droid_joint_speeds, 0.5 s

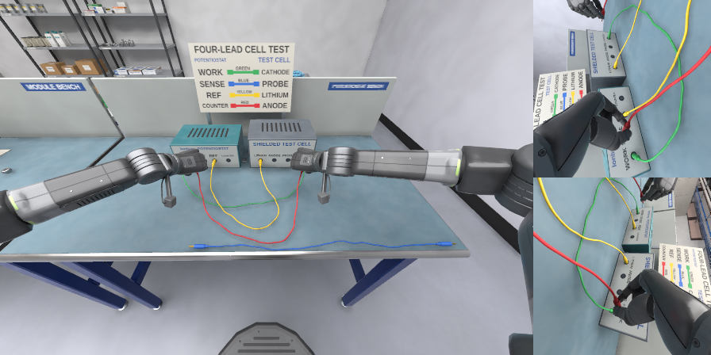R joints 103 40 -114 100 41 -32 10, 612 -136 93, 65 -25 -71, 35 93 0, 1, tips 16 35 125, 16 58 126, 7 45 63, -10 43 56, -22 42 51. L joints 84 58 -89 102 49 -36 -16, 603 257 93, 64 31 -71, -44 90 0, 2, tips 15 -33 124, 16 -56 126, 6 -45 62, -10 -43 56, -22 -42 51. Torso joints 277. Base. Head 0 40. Camera 104 1 521, 73 0 -68, 0 -100 0

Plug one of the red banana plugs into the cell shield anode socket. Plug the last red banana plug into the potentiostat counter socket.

[0.09, -0.30, -0.23, -0.35, 0.45, 0.49, -0.41, 1.00, 0.000, 0.000, 0.000, 0.000, 0.000, 0.000, 0.000, 0.000, 0.000, 0.000, 0.000, 0.000, 0.000, 0.000, 0.000, 0.13, -0.23, -0.20, -0.31, 0.69, 0.30, -0.77, 1.00, 0.000, 0.000, 0.000, 0.000, 0.000, 0.000, 0.000, 0.000, 0.000, 0.000, 0.000, 0.000, 0.000, 0.000, 0.000, 0.003, 0.000, 0.000, 0.000, 0.00, 0.00]
